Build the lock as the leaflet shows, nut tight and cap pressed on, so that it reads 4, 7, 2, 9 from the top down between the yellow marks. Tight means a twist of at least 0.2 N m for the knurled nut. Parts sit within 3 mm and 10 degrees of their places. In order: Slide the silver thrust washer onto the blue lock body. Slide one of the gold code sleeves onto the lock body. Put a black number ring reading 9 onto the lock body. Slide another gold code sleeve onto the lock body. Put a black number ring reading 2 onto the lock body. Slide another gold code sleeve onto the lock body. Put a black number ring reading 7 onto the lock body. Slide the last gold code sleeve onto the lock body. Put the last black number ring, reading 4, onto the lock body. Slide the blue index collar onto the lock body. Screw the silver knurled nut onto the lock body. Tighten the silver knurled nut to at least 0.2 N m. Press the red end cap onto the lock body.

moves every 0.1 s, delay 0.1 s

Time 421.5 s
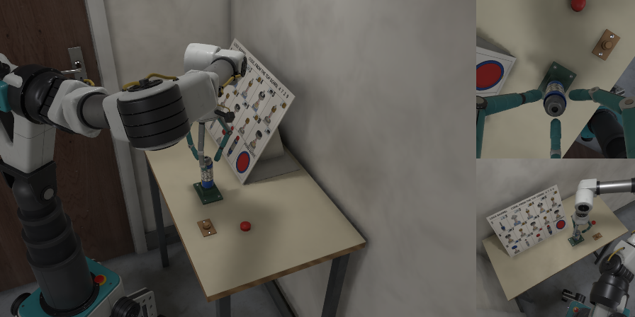C538 R482689492497600498408497461043t500472700i524514699m476514699e467597404

R498498500
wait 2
Rt500506500i495497500m504497500
Rt500511500i490494500m509495500
R499498501t500511500i490494500m510494500
Rt500510497i487492496m513493496
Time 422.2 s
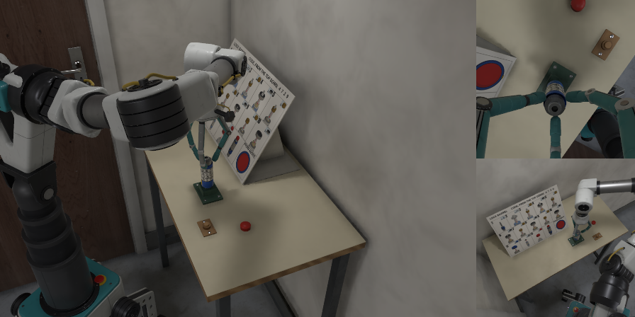C538 R482688492497600498408497461028t500480700i517510700m482510699e467596404

Rt500522491i473485487m528484487
Rt500526489i468481484m533481484
Rt500526490i468481484m533481484
R498498500t500524490i470480484m533482483
hold
R498498500500499499500
hold
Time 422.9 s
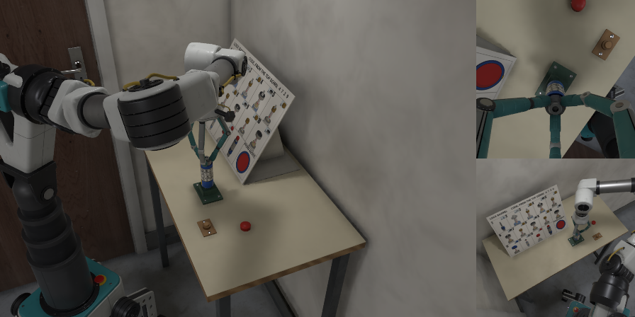C538 R482688492497600498408497462016t500486697i511508698m486507698e467597404

Rt500526489i467478481m537480480
R498498500500500500500
hold
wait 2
R498498501500506500500
R498498501500513500500
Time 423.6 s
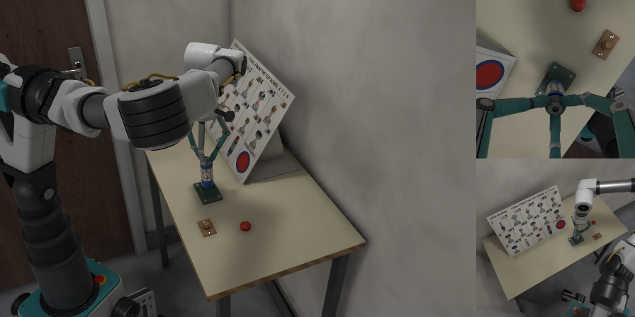C538 R482688492497600498407497463016t500486697i511508698m486507698e467596404

R498498500500518499500
R498498500500519499500i466478480m537480480
R498498500500517499500
R499498500500513500500t500523491i467482483m531481484
R499498500500508500500t500516494i474487488m522484489
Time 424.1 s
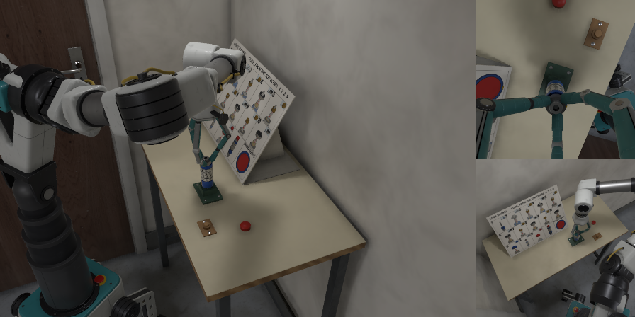C538 R482688492498600499401497485016t500486697i514505698m490509697e466594405

Ri472488488m521483489
Rt500520493i468487486m524480487
Rt500524491i464485483m528477484
Rt500527489i460483479m532475481
Ri460484479
Ri460484480m531474481
Rt500526490i460485480
hold
Ri460486480m530473481
hold
hold
Ri460487480m529472481
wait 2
Rt501525490i459488480m529471481
R499498500500502500500
R499498500500506500500
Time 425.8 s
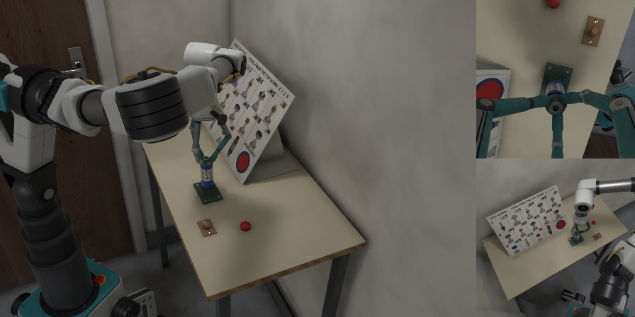C538 R482688492497600499401497489016t500486697i514505698m489509698e466594405

R499498500500508500500t501526490i458489480m529470481
R499498500500507499500t501526490m528469481
hold
Rt501525490i457491479m528467480
hold
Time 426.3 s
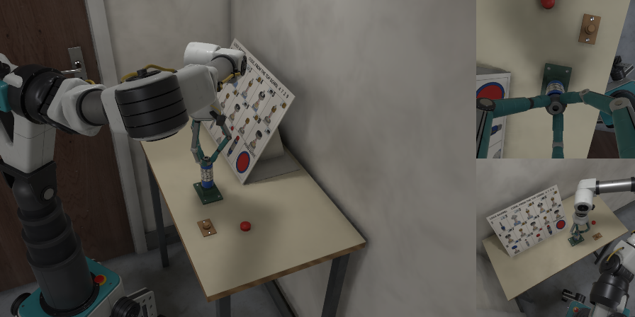C538 R482688492497600499400497496016t500486697i514505698m489510698e466593405

Rt501525490i457492479m527466480
Rt501522492i462491483m525471484
Rt500509497i484497495m511488495
Rt500499500i501500500m500501500
Rm499501500
Rt500498500i501501500m498501500
Rt500498500i501501500m498500500
Rt500495500i504503500m495501500
Rt500491501i507506500m490503500
Rt500492502i507507501m491502501
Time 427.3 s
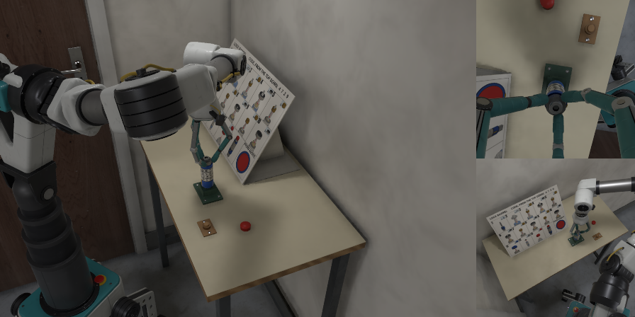C538 R482688492498600499400497497024t500481697i517506698m486512698e466593405

Rt500494502m494501501
Ri502503501m497500501
hold
Rt500499500
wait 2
R498492500
R499485499e494501494
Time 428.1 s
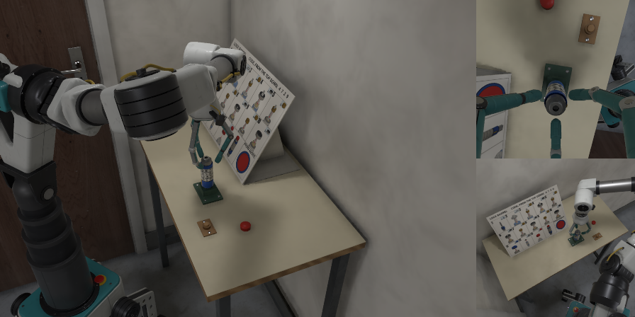C538 R482688492497600499400497497043t500472700i524514699m476514699e466593405

R503477494
R509474487
R517481476
R523491466
R527504460
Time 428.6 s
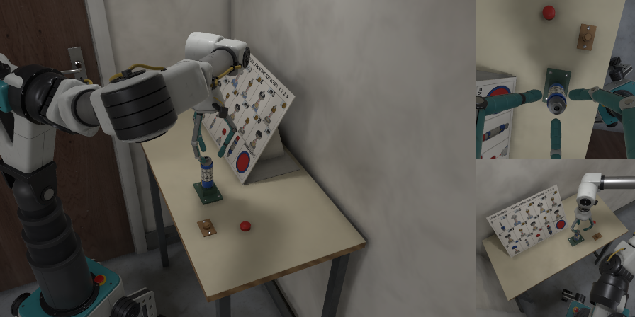C538 R486681488498600499400498497043t500472700i524514699m476514699e461591401

R528512459500499500500
R528520461500499500500
R528524462
R528526463
R528527464t500502500i499499500m501499500
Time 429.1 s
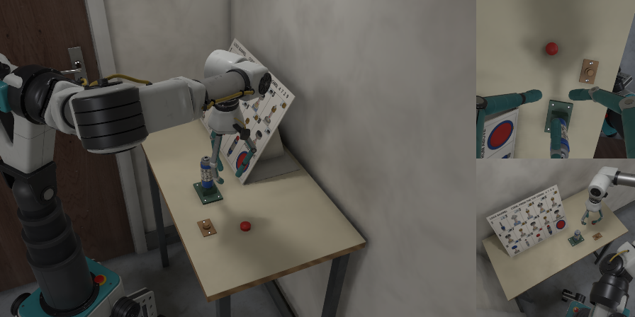C538 R498686472497600499400497496043t500472700i524514699m476514699e452593395

R524531467t500505499i494497499m505496499
R520535471t500502500i499500500m501499500e504514495
R512538481
R506538491500499499500
R501530498
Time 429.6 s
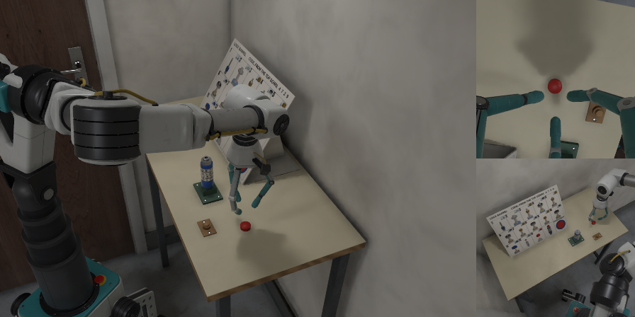C538 R508700458497600499400497496038t500474699i522513699m478512699e451597392

R499521500
hold
hold
hold
hold
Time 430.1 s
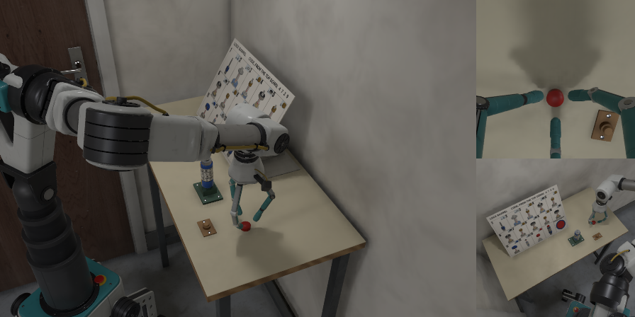C538 R509710458497600499400497495039t500474699i523513699m478513699e454599393

R499499500
R499501500
R499502500
R499504501
R500505501
R500506501
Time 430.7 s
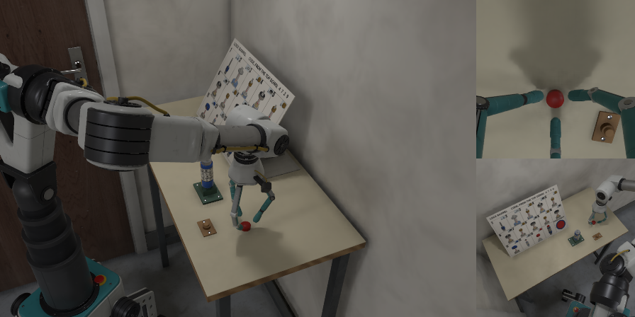C538 R509711458497600499400497495039t500474699i523513699m478513699e454599393

R500506500499500500500
R499506500
R499506500
R499505500
R499504500
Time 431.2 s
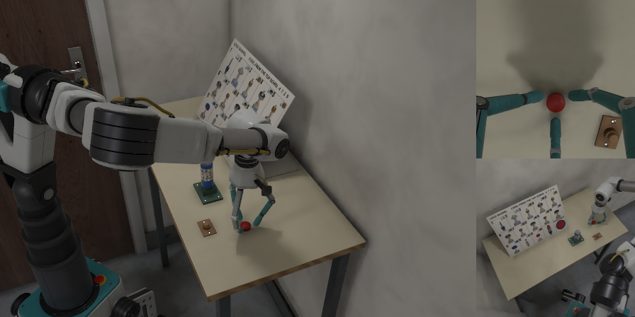C538 R509714458497600498400497495039t500474699i523513699m478513699e456600394

R499503500
hold
R499501500
hold
hold
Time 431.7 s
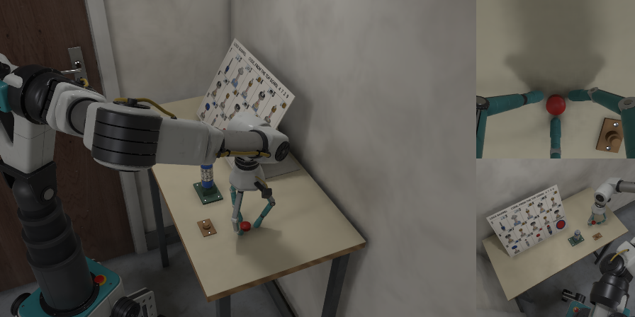C538 R509715457497600498400497495039t500474699i523513699m477513699e457600394

hold
Rt500502500i499499500m501500500
Rt500505500i496498500m504498500
Rt500505500
Rt500505500i496498500m504498500
Rt500505500i496497500m504498500
Rt500505500i496497500m504498500
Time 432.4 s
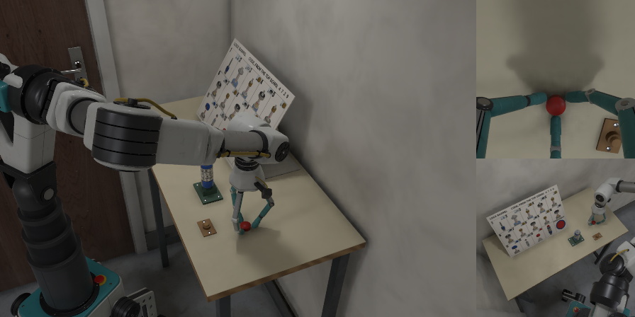C538 R509716457497600498400497495028t500481699i518511699m482511699e457600394

Rt500505500i496498500m504498500
Rt500503499i496498499m503498499
Rt500507497i490494496m509494496
Rt500512495i484490494m515491494
hold
Ri485491494
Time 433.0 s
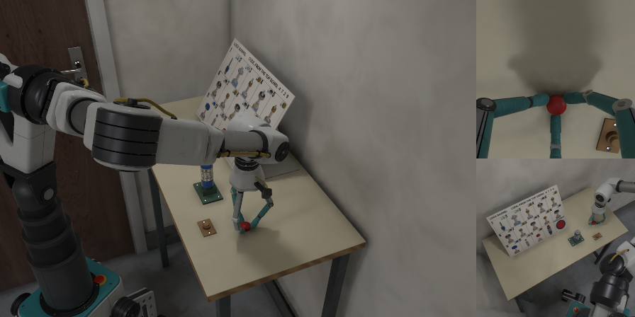C538 R509715457497600498400497495022t500484699i516510699m484509699e457600394

hold
hold
R499493500i485490494m515492495
R499487500
R498476500e492498495
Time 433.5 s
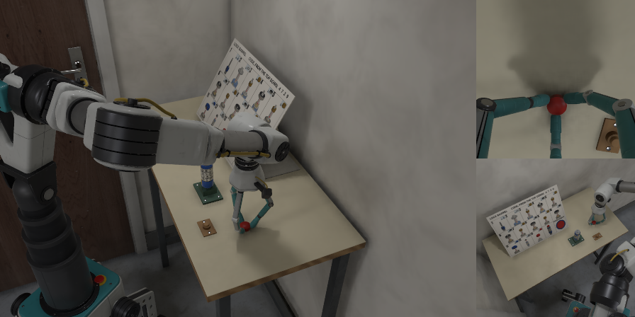C538 R509715457497600498400497495022t500484699i516510699m484510699e457600394

R497468501
R494462505
R490459511
R485460519501500501500
R481463524
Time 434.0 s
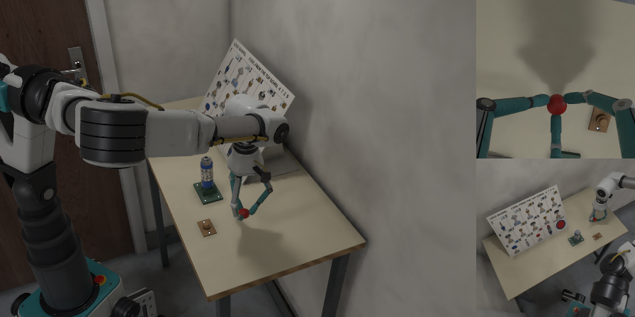C538 R507701460498600499400497495022t500484699i516510699m485510699e452596393

R479466527
R478468528e503497504
R477469528
R476470528
R476474530
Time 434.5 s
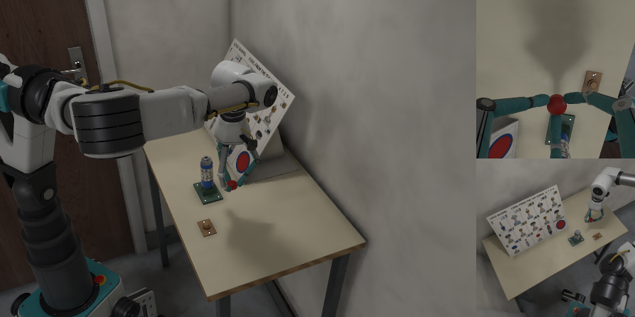C538 R499687471497600499400497495022t500484699i516510699m485510699e452593394

R475478532
R474485535
R473491535500500501500
R474496534e524506514
R477499530501500501500
